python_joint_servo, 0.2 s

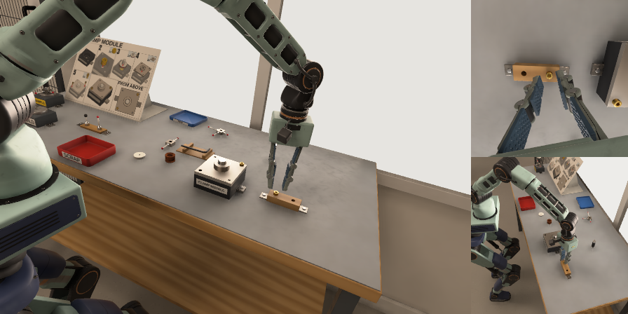R joints 45 43 10 83 -8 55 -60, 477 -356 65, 0 0 -100, -46 89 0, 26. Torso joints 303. Base. Camera -116 -554 468, 76 43 -49, 54 -83 11
arm.servo_j([0.782, 0.744, 0.166, 1.456, -0.139, 0.953, -1.051])
arm.gripper.move(0.026)
torso.move(0.303)
base.move(0.000, 0.000, 0.000)

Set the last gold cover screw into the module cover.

arm.servo_j([0.779, 0.744, 0.165, 1.455, -0.141, 0.953, -1.051])
